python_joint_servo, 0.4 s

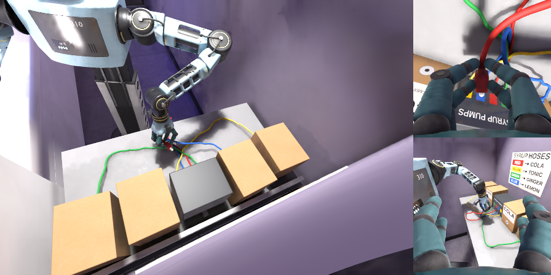R joints 16 35 18 123 -53 89 -127, 352 -165 1307, -4 100 -7, 100 4 -2, 112, tips 19 -66 131, 19 66 131, -19 66 131, -19 -66 131. L joints 54 87 -77 136 57 -72 8, 362 317 980, 23 9 -97, -66 74 -9, 5, tips 19 10 132, 19 -11 132, -19 -16 131, -19 15 130. Torso joints 811. Base. Camera 758 386 1689, -51 13 -85, 4 99 13
right.servo_j([0.277, 0.608, 0.308, 2.151, -0.920, 1.545, -2.208])
right.gripper.move(0.112)
right.move_thumb(0.019, -0.066, 0.131)
right.move_index(0.019, 0.066, 0.131)
right.move_middle(-0.019, 0.066, 0.131)
right.move_ring(-0.019, -0.066, 0.131)
left.servo_j([0.942, 1.518, -1.351, 2.377, 1.001, -1.249, 0.135])
left.gripper.move(0.005)
left.move_thumb(0.019, 0.010, 0.132)
left.move_index(0.019, -0.011, 0.132)
left.move_middle(-0.019, -0.016, 0.131)
left.move_ring(-0.019, 0.015, 0.130)
torso.move(0.811)
base.move(0.000, 0.000, 0.000)

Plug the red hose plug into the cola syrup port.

right.servo_j([0.276, 0.607, 0.309, 2.152, -0.919, 1.545, -2.209])
left.servo_j([1.052, 1.055, -1.449, 2.069, 1.058, -1.386, -0.084])
left.gripper.move(0.000)
left.move_thumb(0.018, -0.028, 0.103)
left.move_index(0.019, 0.037, 0.085)
left.move_middle(-0.019, 0.032, 0.091)
left.move_ring(-0.019, -0.032, 0.091)
